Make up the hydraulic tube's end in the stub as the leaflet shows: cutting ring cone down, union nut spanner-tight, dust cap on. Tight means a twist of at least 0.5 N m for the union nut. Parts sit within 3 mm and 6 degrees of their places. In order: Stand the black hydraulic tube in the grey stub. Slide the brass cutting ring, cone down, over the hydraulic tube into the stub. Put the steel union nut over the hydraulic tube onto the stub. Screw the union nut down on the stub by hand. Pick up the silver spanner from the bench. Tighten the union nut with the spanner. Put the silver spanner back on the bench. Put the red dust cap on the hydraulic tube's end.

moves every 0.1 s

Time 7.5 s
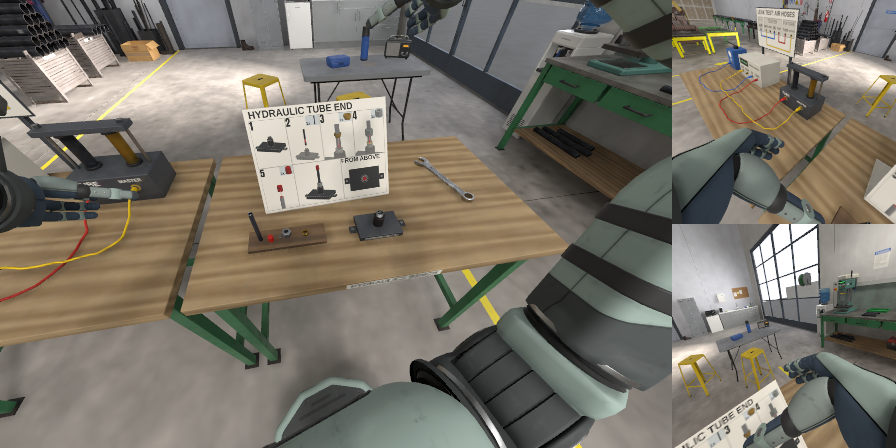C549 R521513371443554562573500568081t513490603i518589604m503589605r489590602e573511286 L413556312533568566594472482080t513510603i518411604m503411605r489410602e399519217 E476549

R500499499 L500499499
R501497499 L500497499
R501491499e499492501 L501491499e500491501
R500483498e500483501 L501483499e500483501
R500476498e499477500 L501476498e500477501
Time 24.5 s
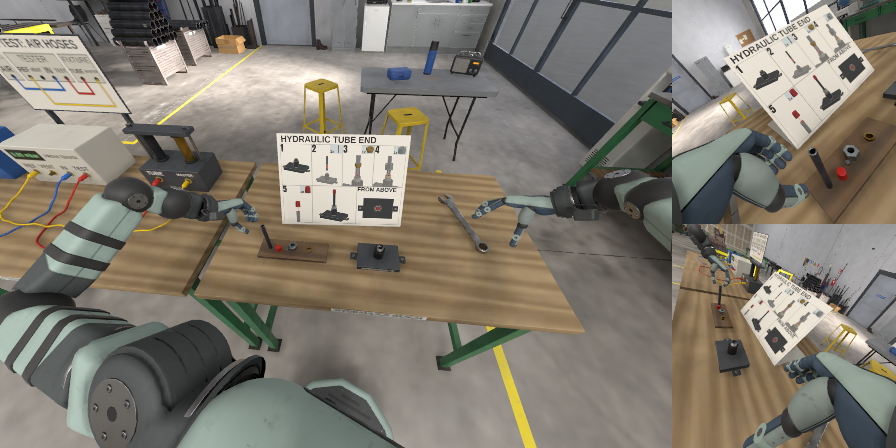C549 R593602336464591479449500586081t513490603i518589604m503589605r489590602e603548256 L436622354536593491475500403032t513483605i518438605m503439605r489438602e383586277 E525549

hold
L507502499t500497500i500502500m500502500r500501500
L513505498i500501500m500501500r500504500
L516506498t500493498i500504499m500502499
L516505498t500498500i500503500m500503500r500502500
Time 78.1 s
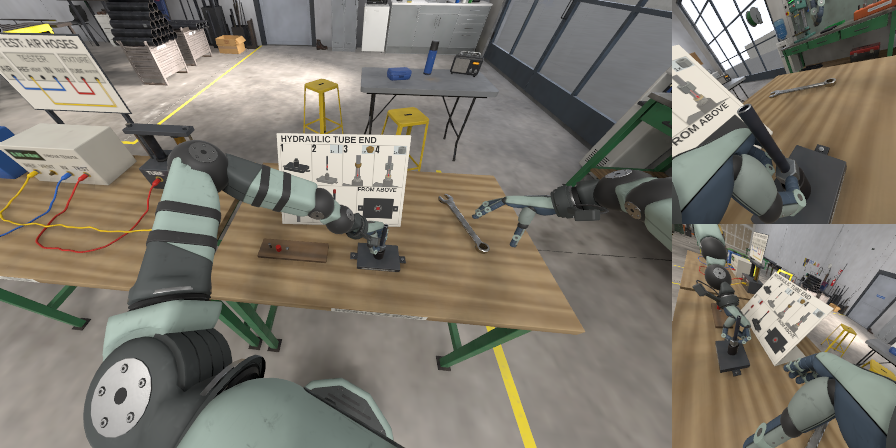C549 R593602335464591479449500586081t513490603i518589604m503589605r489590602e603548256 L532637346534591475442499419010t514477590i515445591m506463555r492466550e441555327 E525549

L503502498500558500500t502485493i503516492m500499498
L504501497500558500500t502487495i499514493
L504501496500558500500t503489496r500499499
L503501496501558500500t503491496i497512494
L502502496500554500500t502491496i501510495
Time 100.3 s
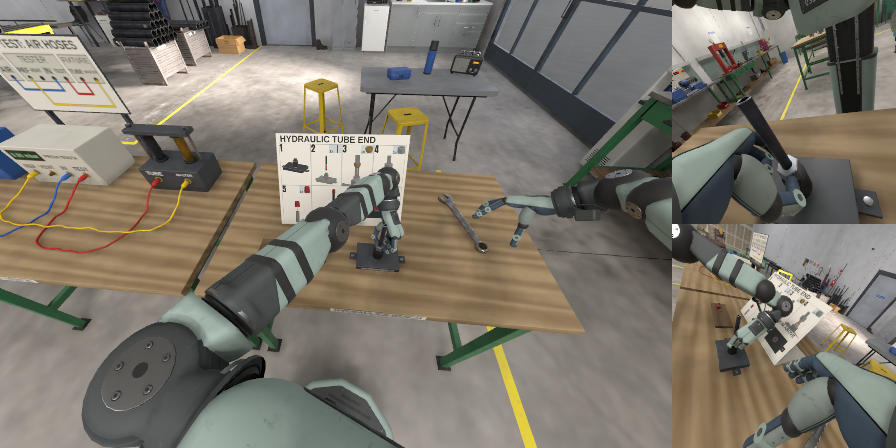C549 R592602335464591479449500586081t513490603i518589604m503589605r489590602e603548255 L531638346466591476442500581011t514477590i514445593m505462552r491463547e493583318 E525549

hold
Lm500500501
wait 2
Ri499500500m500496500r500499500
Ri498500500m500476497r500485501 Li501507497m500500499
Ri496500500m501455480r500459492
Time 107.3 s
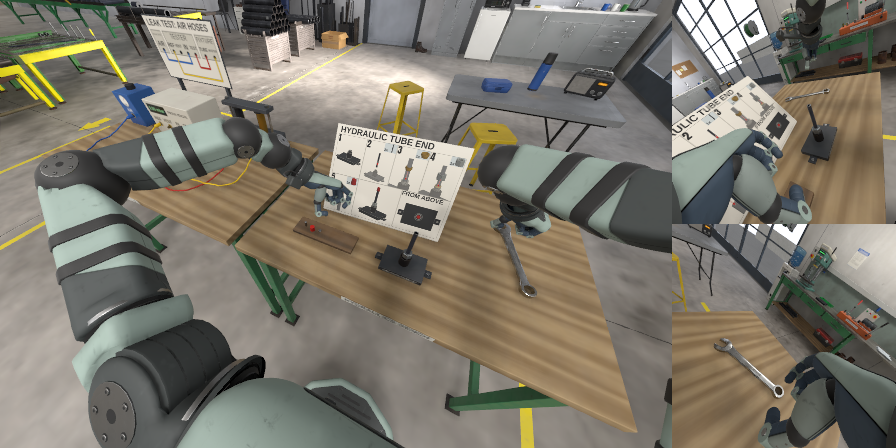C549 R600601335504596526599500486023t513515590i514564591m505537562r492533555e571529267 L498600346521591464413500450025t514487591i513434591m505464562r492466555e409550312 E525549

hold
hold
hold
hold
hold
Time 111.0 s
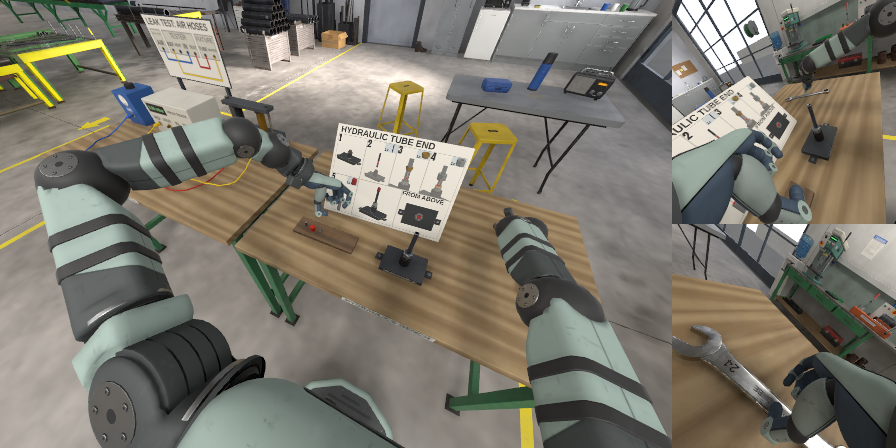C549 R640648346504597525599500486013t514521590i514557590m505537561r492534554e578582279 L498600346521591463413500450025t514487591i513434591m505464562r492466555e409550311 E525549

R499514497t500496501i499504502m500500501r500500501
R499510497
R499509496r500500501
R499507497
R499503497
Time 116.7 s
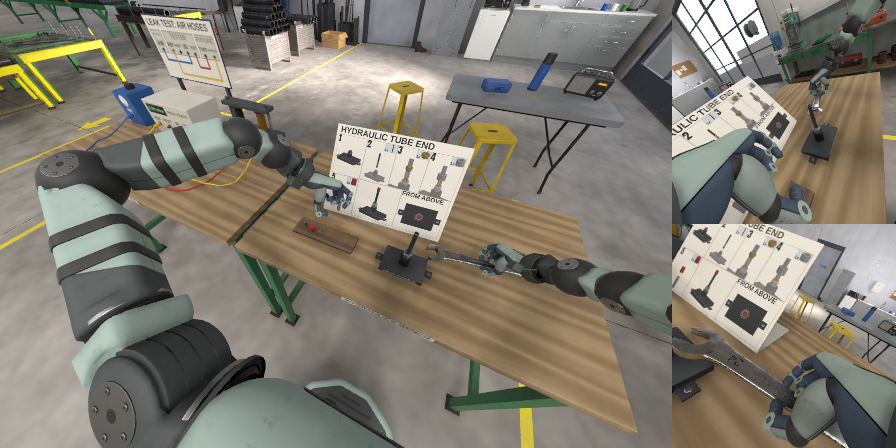C549 R597634331458590511525500597010t514524590i515554592m506538553r491536547e607544247 L498600346521591464413500450025t514487591i513434591m505464562r492466555e409550312 E525549

R496493522501488500500
R496494521501488500500
R495496518501489500500
R494499515500490500500
R494503510500493500500
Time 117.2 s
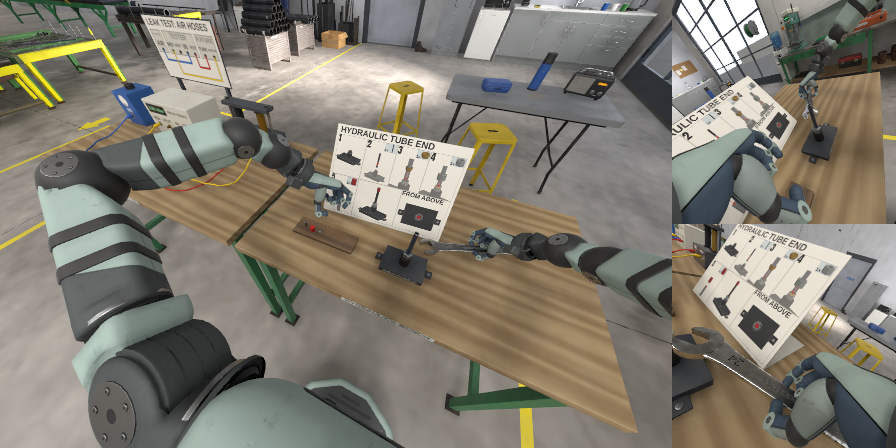C549 R594633341456590502505500600010t514524590i515554592m506538553r491536547e603550256 L498600346521591464413500450025t514487591i513434591m505464562r492466555e409550312 E525549

R493504506500495500500
R494506501
R494506499
R496505498
hold
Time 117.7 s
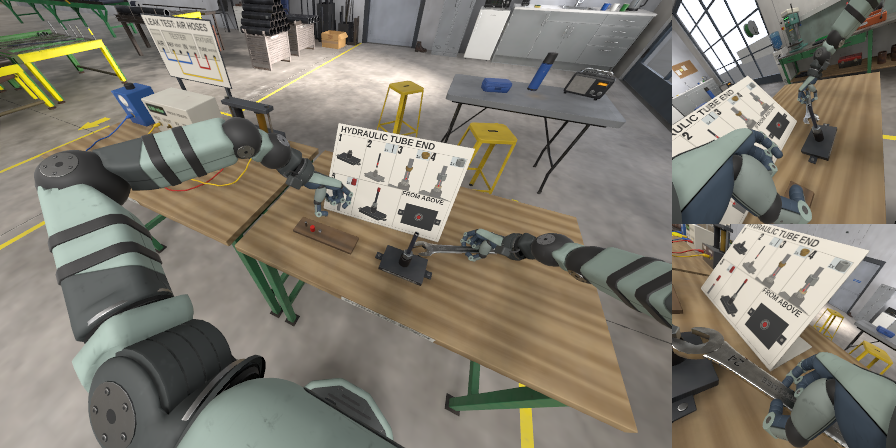C549 R591636342456590501502500600010t514524590i515554592m506538553r491536547e602553259 L498600346521591463413500450025t514487591i513434591m505464562r492466555e409550312 E525549

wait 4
R500498500
hold
hold
R500498499
hold
hold
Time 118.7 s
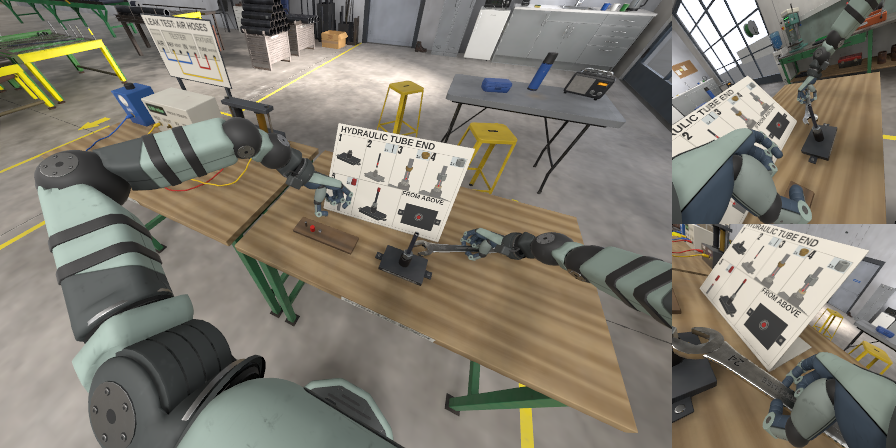C549 R591636343456590501502500600010t514524590i515554592m506538553r491536547e602554259 L498600346521591463413500450025t514487591i513434591m505464562r492466555e409550311 E525549

R497500497501499501500
R495502496
R494502495500499500500
R493501496
R492499497
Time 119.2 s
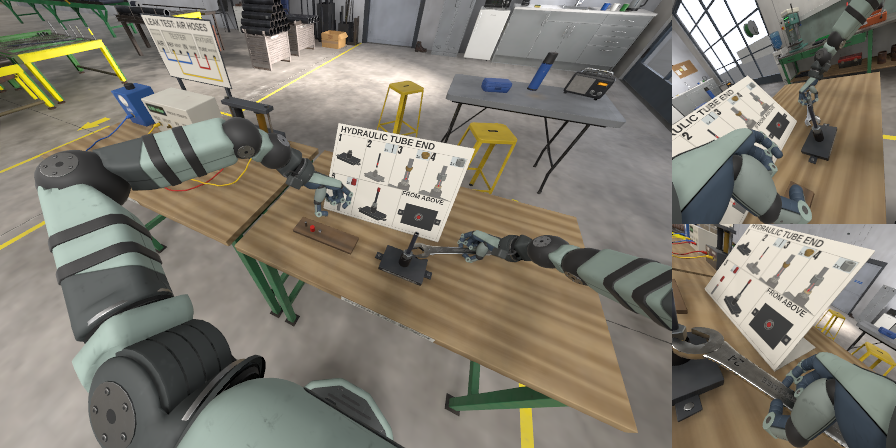C549 R589637341456590500501500600010t514524590i515554592m506538553r491536547e602553259 L498600346521591463413500450025t514487591i513434591m505464562r492466555e409550312 E525549

R492498497
R493498497
R493499497
hold
R498498498
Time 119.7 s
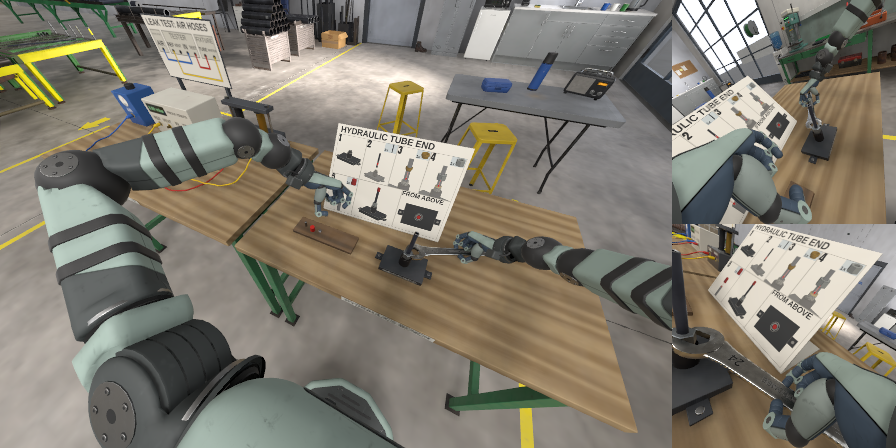C549 R586638341456590500501500600010t514524590i515554592m506538553r491536547e601552259 L498600346521591463413500450025t514487591i513434591m505464562r492466555e409550312 E525549

hold
hold
R496499497501500500500
R493499497502500500500
R492499497502500500500
R492499497502499500500
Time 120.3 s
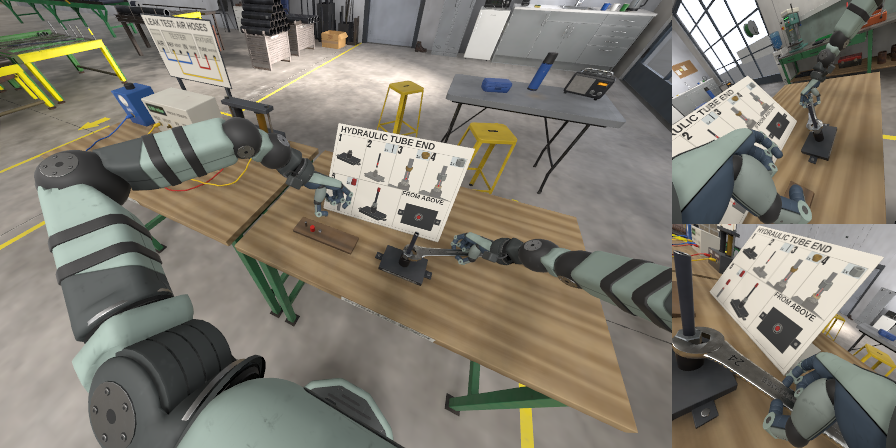C549 R583638340456590502501498600010t514524590i515554592m506538553r491536547e601551259 L498600346521591463413500450025t514487591i513434591m505464562r492466555e409550311 E525549

R493499497
R493499497501500500500
hold
hold
R499498491501506500500
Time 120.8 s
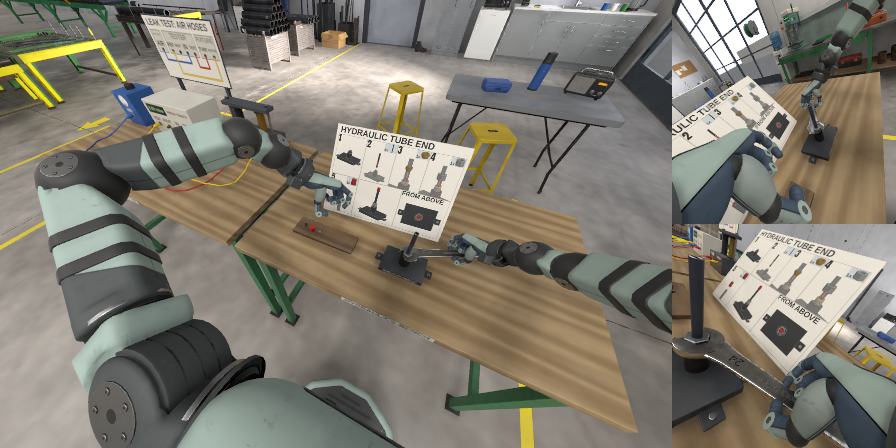C549 R581638340456590503501496600010t514524590i515554592m506538553r491536547e601551259 L498600346521591463413500450025t514487591i513434591m505464562r492466555e409550312 E525549

R499498484501512500500
R498498479500516500500
R496499478500518500500
R494499477500519500500
R493499477500519501500e502492491
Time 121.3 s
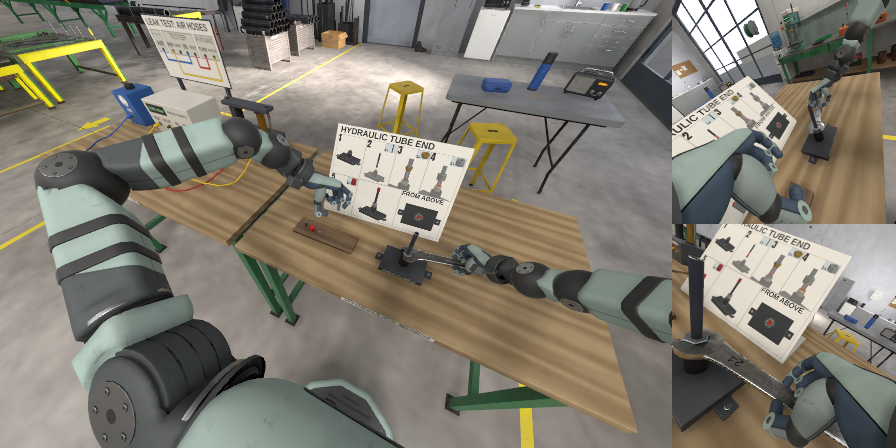C549 R580638331459590516529496596010t514524590i514554592m506538553r491536547e603544253 L498600346521591463413500450025t514487591i513434591m505464562r492466555e409550312 E525549

R491499477500519501500e500493494
R490499478500519500500e496492499
R488499478499518500500
R487499479499518500500
R485499479500519500500
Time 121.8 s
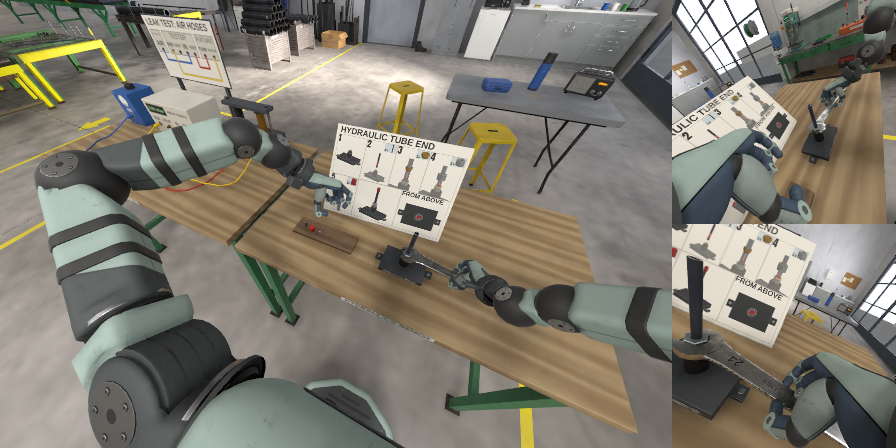C549 R576638321467590528559497581010t514524590i514554592m506538553r491536547e600538252 L498600346521591463413500450025t514487591i513434591m505464562r492466555e409550311 E525549

R483499480500519500500
R482500481500519500500
R481500482500519500500
R480499483500519500500
R479499485500519500500
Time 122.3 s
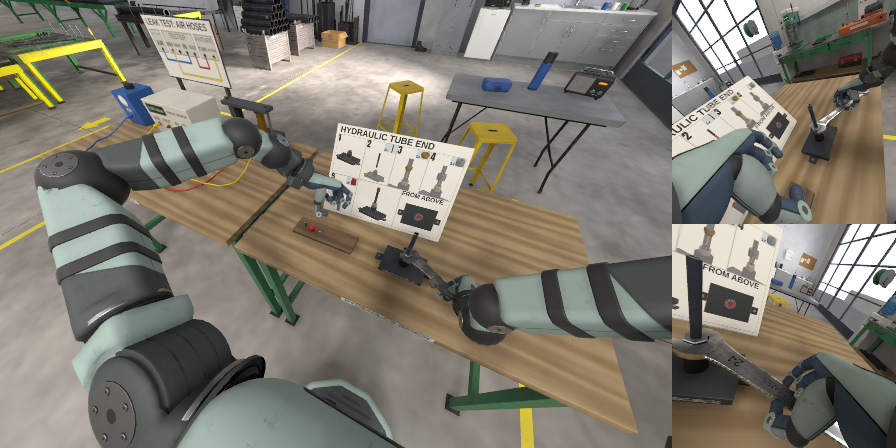C549 R568638313478590538583497556010t514524590i514555592m506538553r491536547e579535266 L498600346521591463413500450025t514487591i513434591m505464562r492466555e409550311 E525549

R477499486500519500500
R476499487501519500500
R478499489501517500500
R480499491501514500500
R486499493500509500500
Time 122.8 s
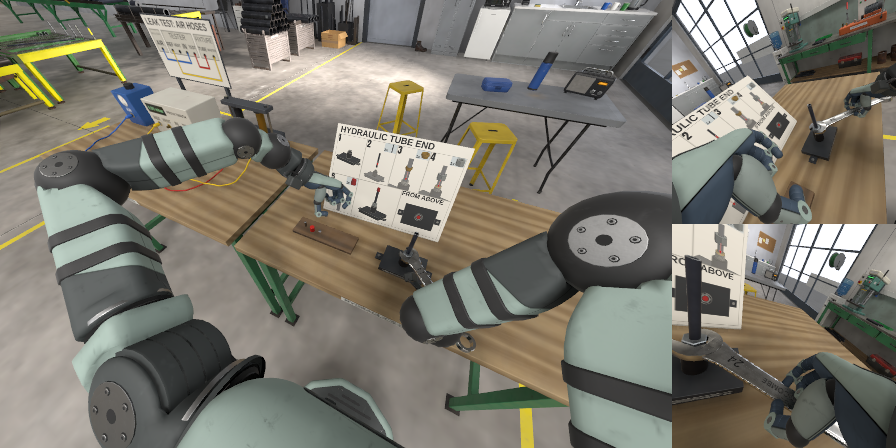C549 R560638309490590543595496530009t513524590i514555592m506538553r491536547e555537275 L498600346521591463413500450025t514487591i513434591m505464562r492466555e409550311 E525549

hold
hold
hold
Re505506502
R495499497e513510504
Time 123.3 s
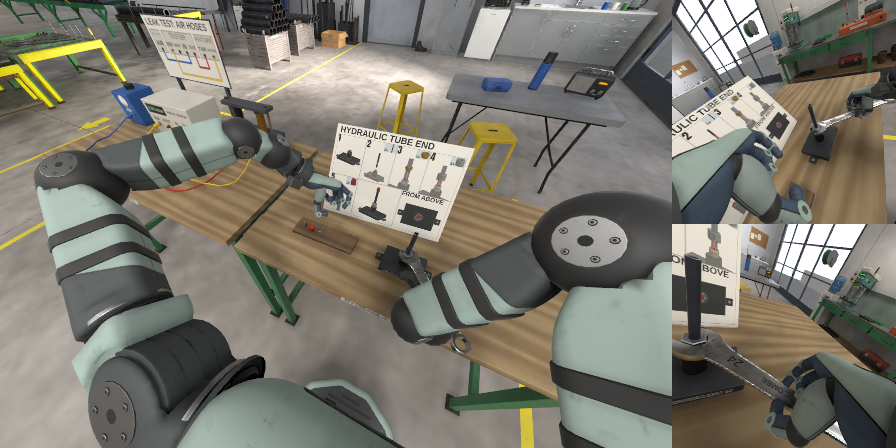C549 R559638309493590543597496525009t513525590i514555592m506538553r491536547e554537276 L498600346521591463413500450025t514487591i513434591m505464562r492466555e408550311 E525549

Re517512504
R492499496501502500500
R487499495501506500500e485503503
R482499495500510500500e474501503
R479499495500512501500e475504503
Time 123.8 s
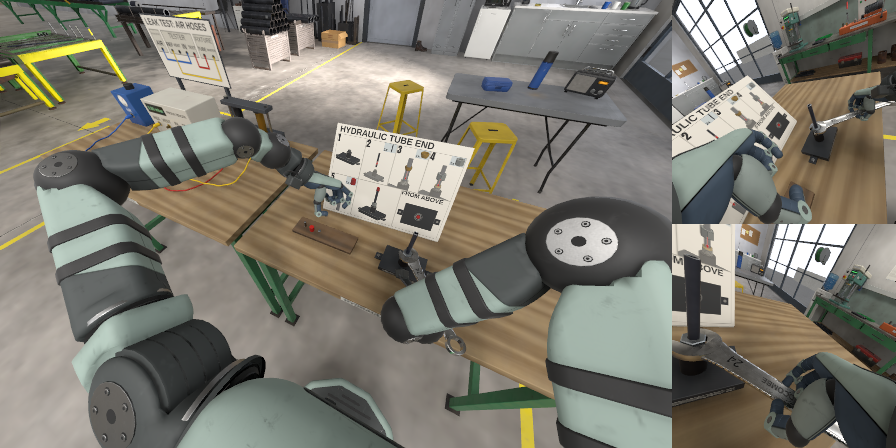C549 R556638308496590543598496517009t513525590i514555592m506538553r491536547e552540277 L498600346521591463413500450025t514487591i513434591m505464562r492466555e408550311 E525549

R479499495501512501500e480508504
R481499496501511501500e486510504
R484499497500508501500e491508503
hold
R491499498501501500500
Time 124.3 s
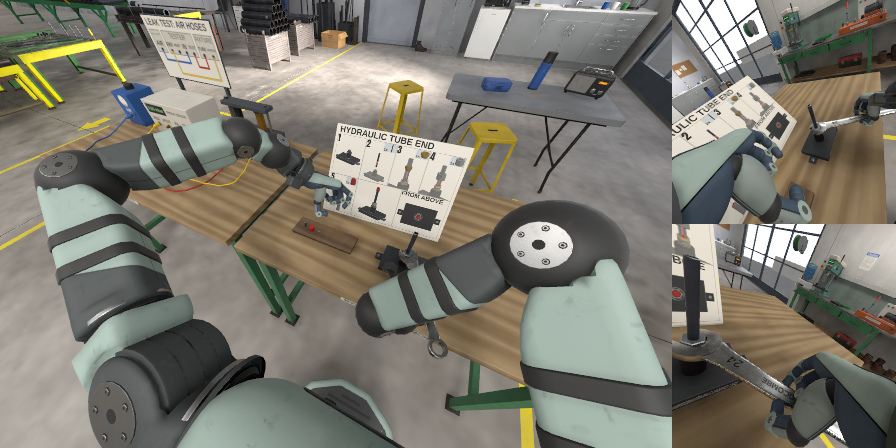C549 R551637307503590543600496502009t513525591i514556593m506538553r491536547e547542278 L498600346521591463413500450025t514487591i513434591m505464562r492466555e408550311 E525549

hold
hold
R496499497500497501500
R500499497500494501500e502494497
R502499495501494500500
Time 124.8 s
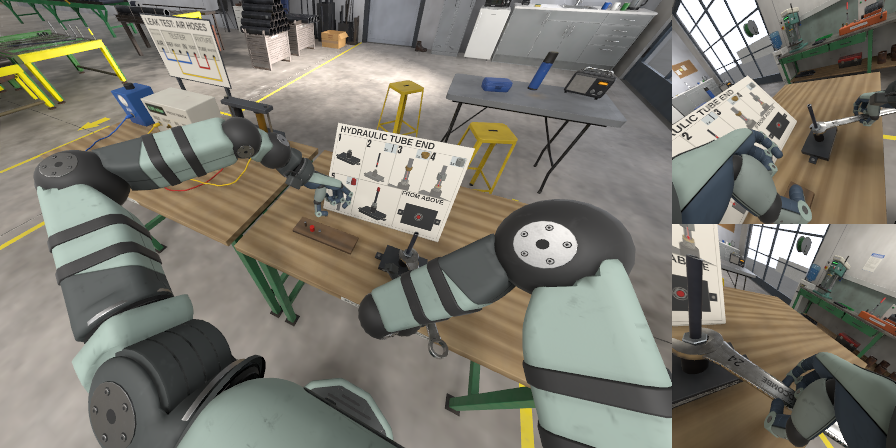C549 R552638307501590543600496505009t513525591i514556593m506538553r491536547e548541278 L498600346521591463413500450025t514487591i513434591m505464562r492466555e408550311 E525549

R503499494501495500500e497494497
R505499492500496500500
R506499491500497500500
R506499488t501521488i505478486
R506498488500499500500
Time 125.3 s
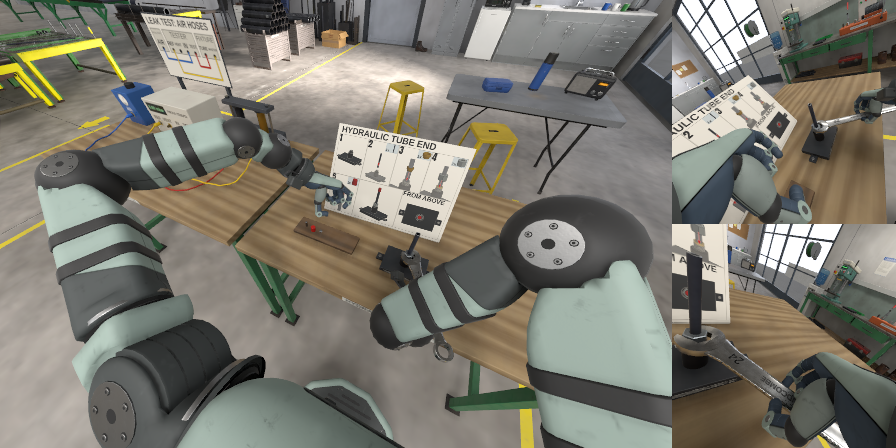C549 R555638305498590544599496512010t515524591i514554592m506538553r491536547e549539277 L498600346521591463413500450025t514487591i513434591m505464562r492466555e410550311 E525549

R505498487500500500500
R504499488501501500500
R502499492
hold
hold
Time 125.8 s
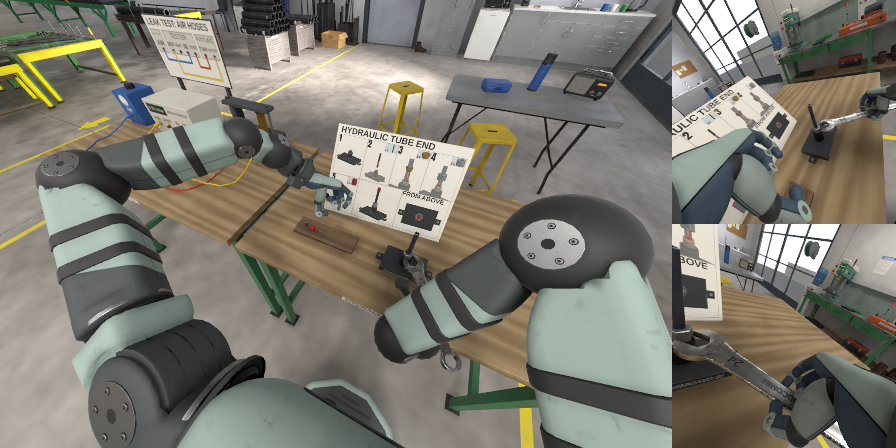C549 R556638301498590544599496512010t514524591i514554592m506538553r491536547e548539277 L498600346521591463413500450025t514487591i513434591m505464562r492466555e410550312 E525549

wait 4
R501499498
hold
hold
R500499499
hold
R502497495500501500500
R505494488
R514494491500502500500
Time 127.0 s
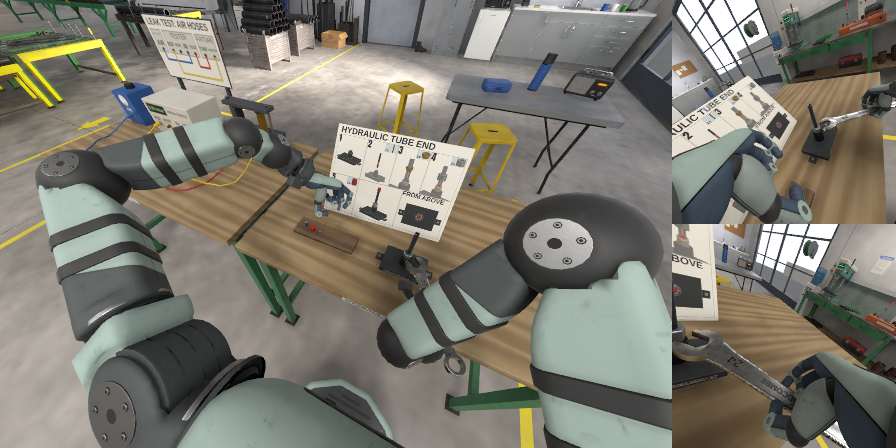C549 R558637299499590544599496511010t514524591i514554592m506538553r491536547e549538277 L498600346521591463413500450025t514487591i513434591m505464562r492466555e410550312 E525549

R527498504500502501500
R537501517500503501500t502521486
R544503523500504501500
R545504525501504501500
R545505525501504501500
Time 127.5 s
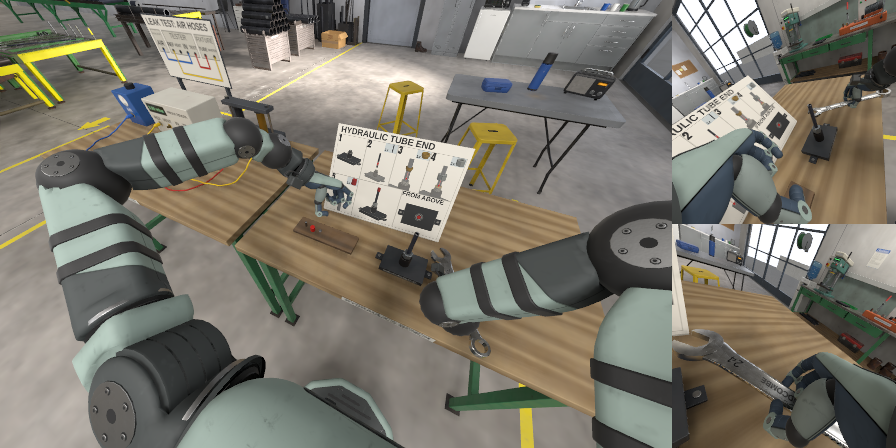C549 R576638308500590544600498505010t514524591i514554592m506538553r491536547e566538274 L498600346521591463413500450025t514487591i513434591m505464562r492466555e409550312 E525549

R545504524500504501500
R545504524500504501500
R545504525501504501500
R545504525501504501500
R545504525501504501500
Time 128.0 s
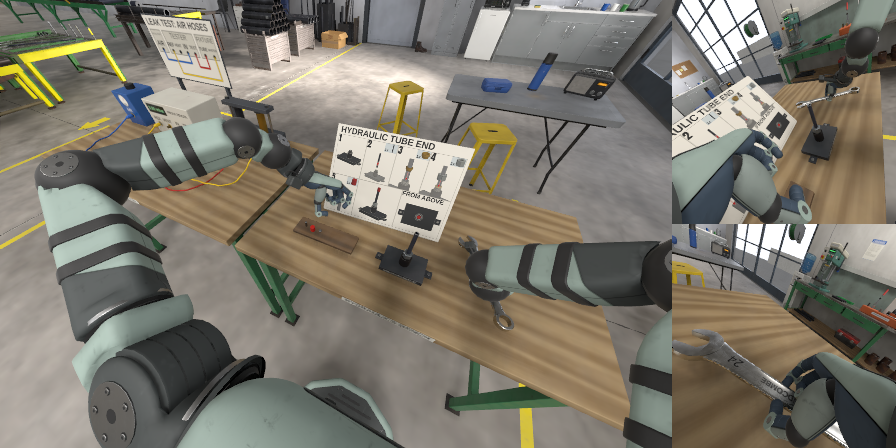C549 R602642324501590543600500497010t514524591i514555592m506538553r491536547e581543270 L498600346521591463413500450025t514487591i513434591m505464562r492466555e409550312 E525549

R544503525501504500500
R544503525500504500500
R544503525500504500500
R544504525501504500500
R544504525501504500500
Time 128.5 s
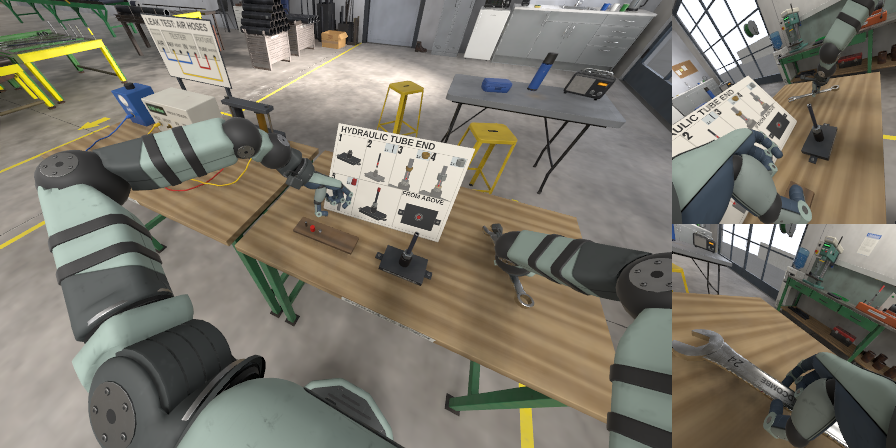C549 R626645338504590543599500489010t514524591i514555592m506538553r491536547e587553272 L498600346521591464413500450025t514487591i513434591m505464562r492466555e409550311 E525549

R540504523501504500500
R533504518501503500500
R522507512501502500500
R511511506
R503512501
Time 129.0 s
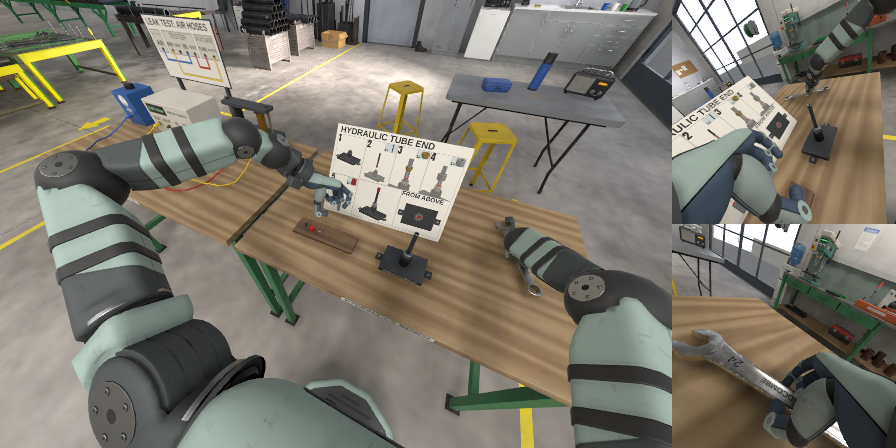C549 R639650346506590543599500485010t514524591i514555592m506538553r491536547e586569275 L498600346521591463413500450025t514487591i513434591m505464562r492466555e409550311 E525549

R500510499
R499507499t500511495i502488495
Rt500500499i500499500
Rt500499500i500500501
Ri500500499
Rt500499499i500500499
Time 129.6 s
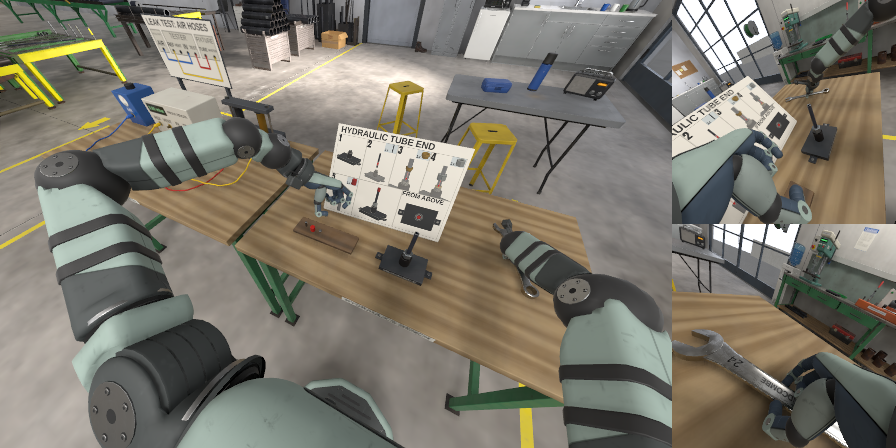C549 R639652347506590544599500485012t514522591i514557593m506538553r491536547e585573276 L498600346521591464413500450025t514487591i513434591m505464562r492466555e409550312 E525549

Rt500499499i500500499
Rt499495500i499504500r500500501
Rt499491500i499508499m500499504r500499502
Rt499493500m500498506r500498506
Rt501498500i500503499m500499507
Rt501501500i500499500m500500505r500499509
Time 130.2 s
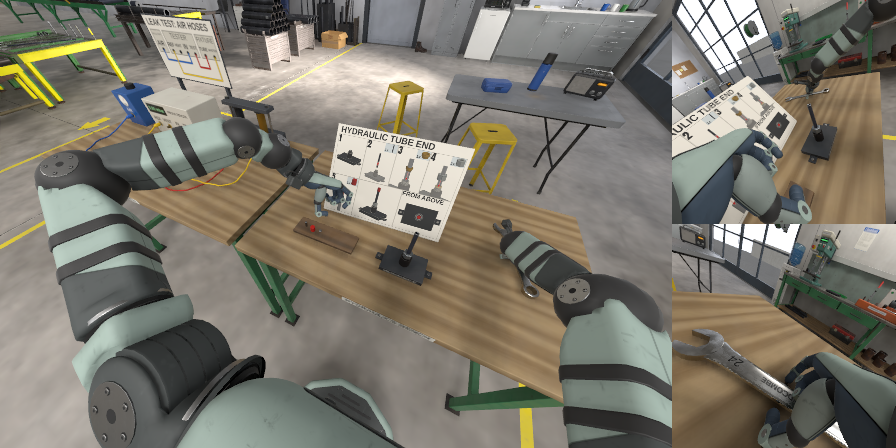C549 R639652347506590544599500485023t513514591i513564592m506536558r492534551e586573276 L498600346521591463413500450025t514487591i513434591m505464562r492466555e409550312 E525549

Rm500501504r500500508
hold
Rr500501505
hold
hold
R501494497 L497505502t500497500i500504500
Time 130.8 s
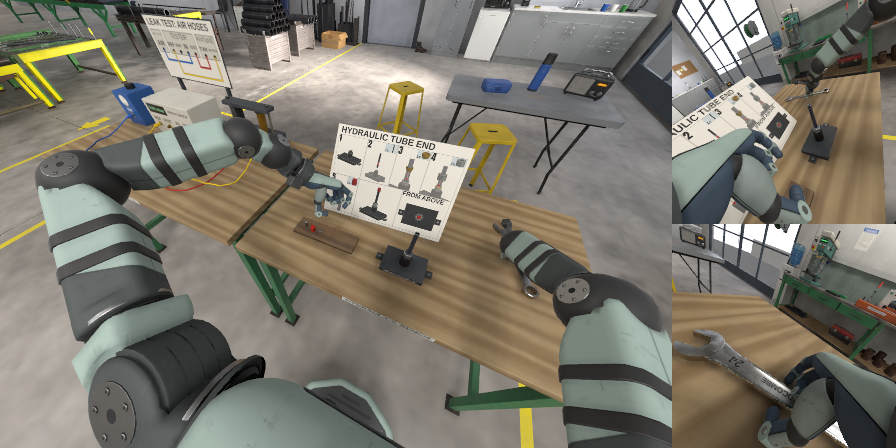C549 R639652347507590543599500485022t514516591i513563592m506537562r492534558e586573276 L498600346521591464413500450025t514487591i513434591m505464562r492466555e410550312 E525549

R501485497r500500502 L491511507i500503499
R499474497500499500500r500500498 L484519513t500490498i501510497m500500498r500500498
R494470495500497500500r500500496 L479525517t500499500i500501500m500499500r500501500
R487469490500491500500r500500496 L475531520t500498500i501504500
R480471485500486500500 L474533521t500502501i499497502r500500501
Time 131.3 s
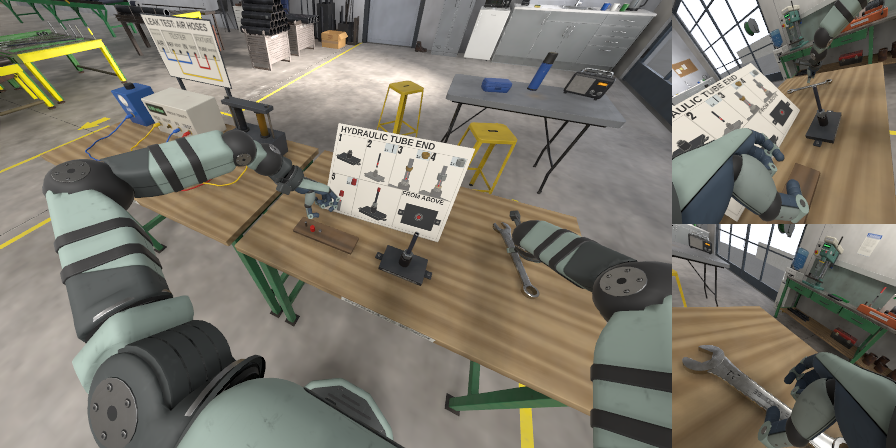C549 R638642345505590543599500489022t514516591i513563592m506537562r492534557e588558272 L490610352521591463413500450017t514482590i514441590m505463561r492466555e407555312 E525549

R475472483500483500500 L475533521m500500501
R474474482500482500500r500500499 L476532521
R474474482500481501500 L476533522i500499500
R474474483499481501500 L477533521
R474474483499481500500 L486533515
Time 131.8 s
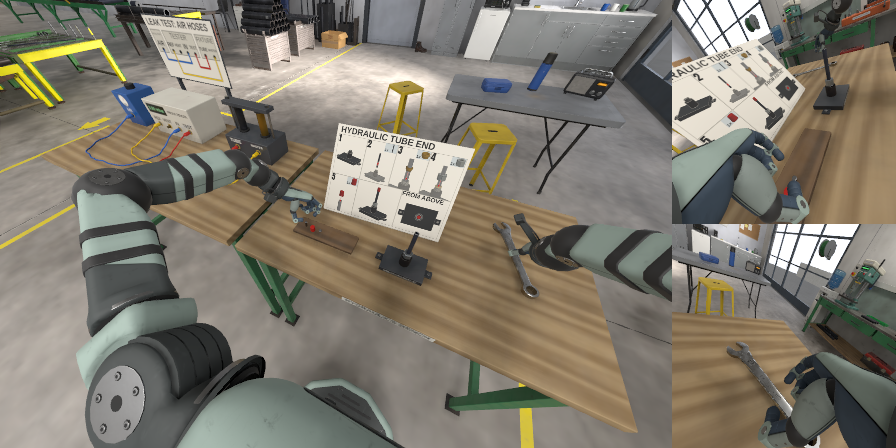C549 R622626336490590542597500524022t514516591i513563592m506537562r492534555e593536258 L476630366521591463413500450019t514483591i514439592m505463562r492466555e410561316 E525549

R474474483500482500500 L495531509
R474474483500482501500e507479469 L502524504
R474474482499482501500 L503516501
R474473482499481500500 L503508499
R474473483500481500500 L501502499
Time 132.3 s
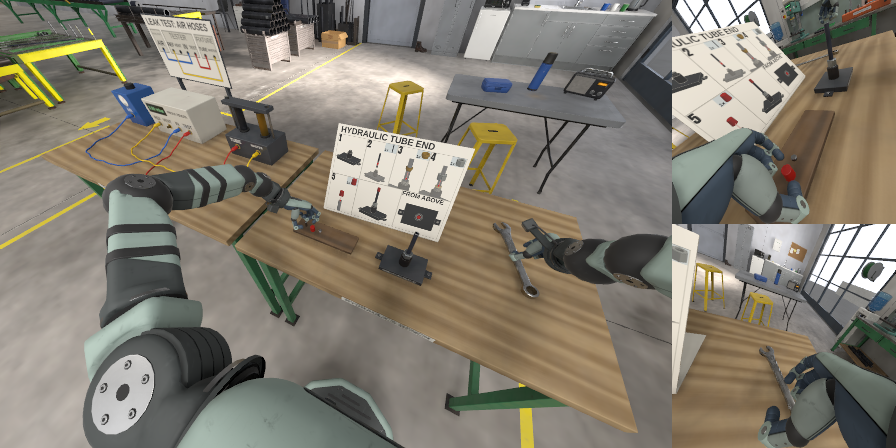C549 R609614328478590536585500552022t514516591i513563592m506537562r492534555e595524241 L475641369521591463413500450019t514483591i514439592m505463562r492466555e414566319 E525549

R474473484500482500500
R475475485500483500500
R481481487499486500500
R488487491499491501500
R494493495500495501500
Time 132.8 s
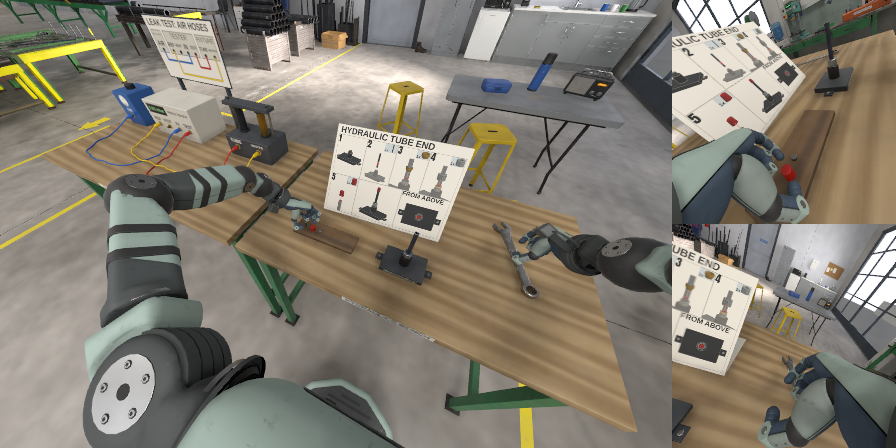C549 R597601320468591528566500575022t514516591i513563592m506537562r492534555e595518229 L475641369521591463413500450019t514483591i514439592m505463562r492466555e414566319 E525549

hold
R500499498500500500500
hold
L500499499t500498500i500502500
L504503502t500496500i500503500
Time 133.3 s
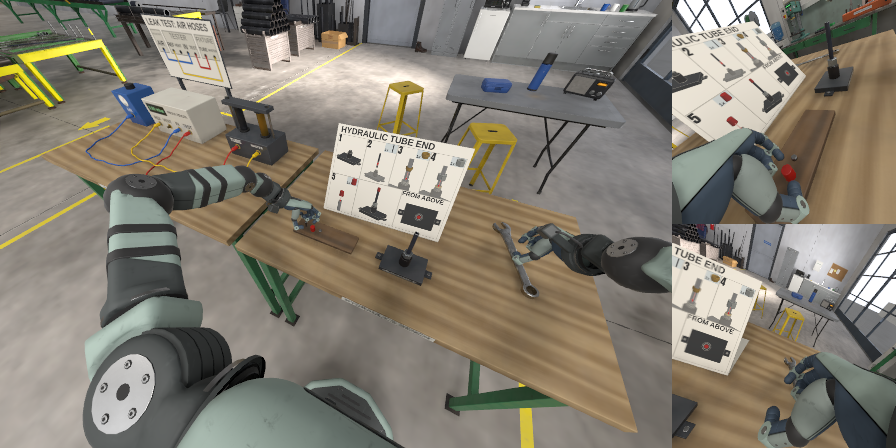C549 R596600320468591527565500576022t514516591i513563592m506537562r492534555e595518228 L475641369521591463413500450019t514483591i514439592m505463562r492466555e414566319 E525549

R501500499 L508508505t500497499i500503499m500500499
L508511505t501500500i500501500m499500500
L506511503t500498500i500502500
L503509500t500499500i500502500m500500499
L501508499t499500500i500501500m501500500
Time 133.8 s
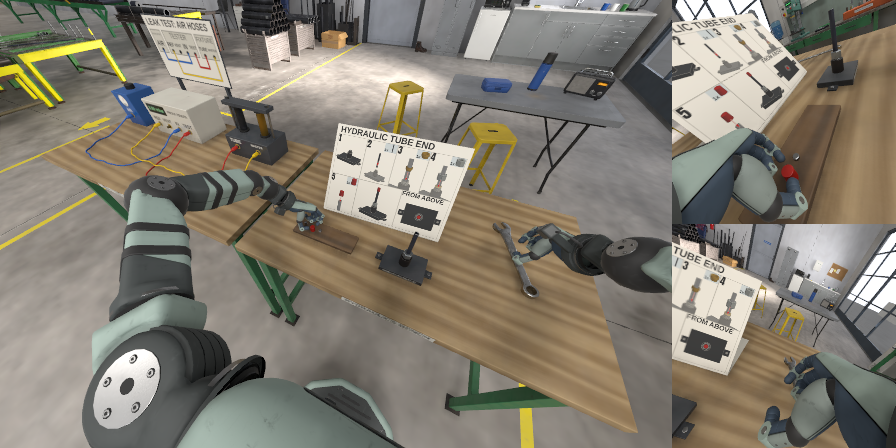C549 R596601320468591527565500576022t514516591i513563592m506537562r492534555e595518228 L478647371521591463413500450014t514479591i514442591m505463562r492466555e418569322 E525549

Lt500501500
L500501499t500498499i500503499m500500499r500500499
Lt501499500i500501500m500500501r499500500
Lt501496500i501504500
Lt501496501i501504501m500500501r500500501
Lt500496500i500505500
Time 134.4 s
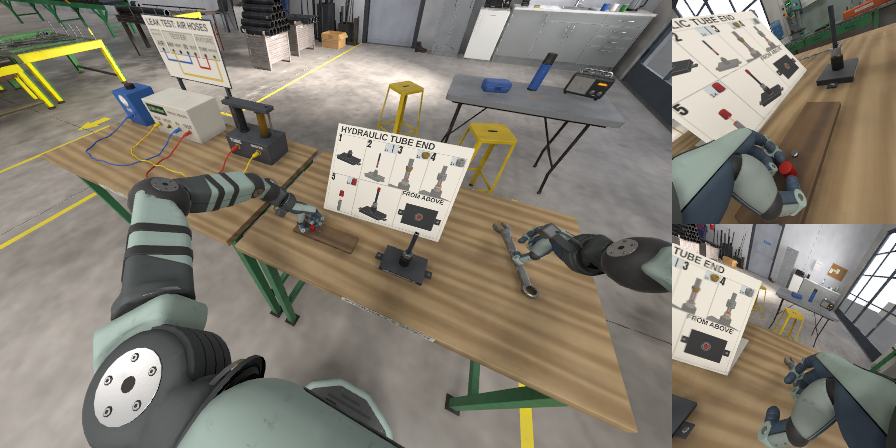C549 R596600320468591527565500576022t514516591i513563592m506537562r492534555e595518228 L478648372521591463413500450009t515476590i515446591m506463563r491466555e419570322 E525549

Lt500497500i500505500
Li500505500
Lt500501499i500501499
Lt500499498i500502498m500500498r500500498
Lt500498498m500500497
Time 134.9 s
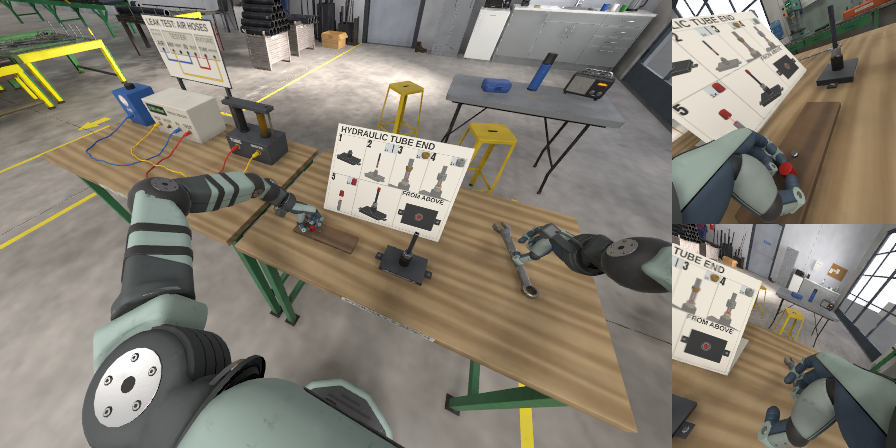C549 R596600320468591527565500576022t514516591i513563592m506537562r492534555e595518228 L478648372521591463413500450006t514475591i515449592m505463562r492466556e419570322 E525549

L500496499t501496499i501503499r500500497
L501490499m500500497
L504485497m500500497r500500498
L510483495500499500500t500497499i500504499r500500498
L519481492500497500500m500500497r500500498
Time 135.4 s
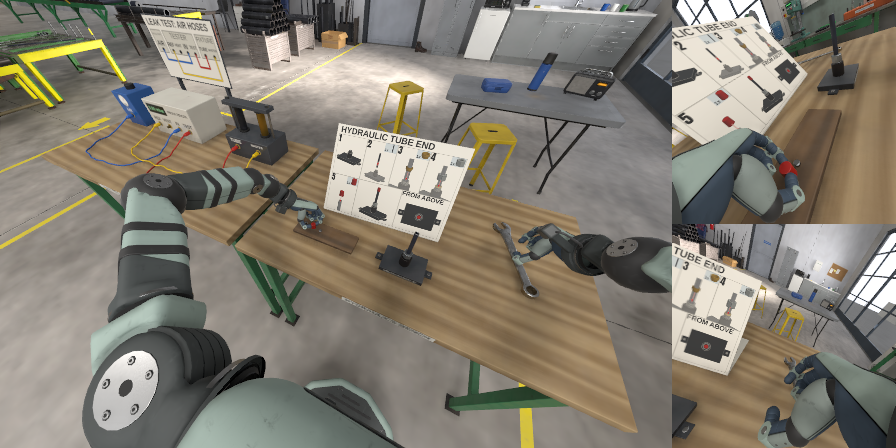C549 R596600320468591527565500576022t514516591i513563592m506537562r492534555e595518228 L480643371521591464414500450005t515474590i515450592m506463557r492466552e418567322 E525549

L531478487500496500500e499493499
L540474484500495500500r500499498
L544472482500495500500
L545471482500495500500
L546472482500494500500
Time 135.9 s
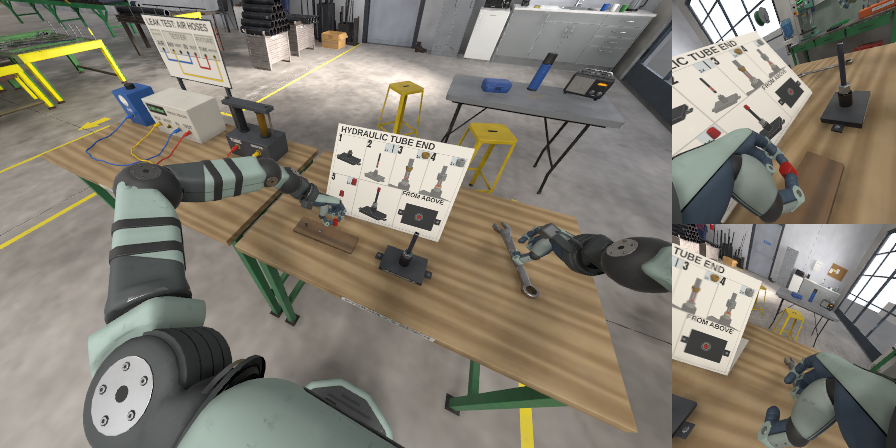C549 R596600320468591527565500576022t514516591i513563592m506537562r492534555e595518228 L498632365524591465418500443005t515475590i515450592m506463555r492465549e420561322 E525549

L546471482500494500500
L545471481500494500500
L545471481501495500500e525487506
L546471481501495500500e529487506
L546474481500495500500
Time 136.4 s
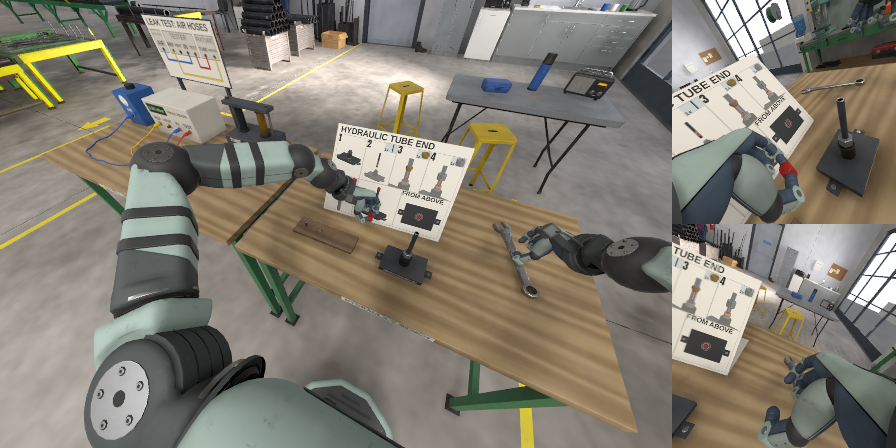C549 R596600320468591527565500576022t514516591i513563592m506537562r492534555e595518228 L522617356527591468424500435005t515475590i515450592m506463555r492465549e431553324 E525549

L544476481500495499500
L538483480500496499500
L530492479500497500500
L523498479
L517502482
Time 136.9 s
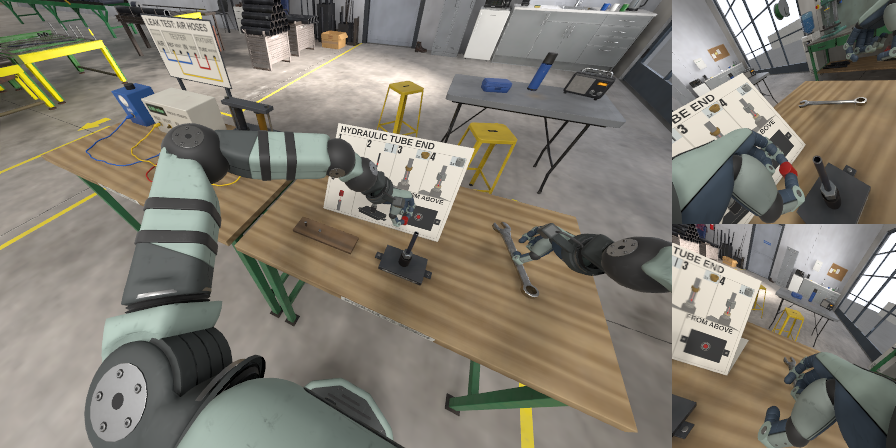C549 R596600320468591527565500576022t514516591i513563592m506537562r492534555e595518228 L544608345529591470429500429005t515475590i515450592m506463555r492465549e445547325 E525549

L511502488
hold
L500500498
hold
hold
hold
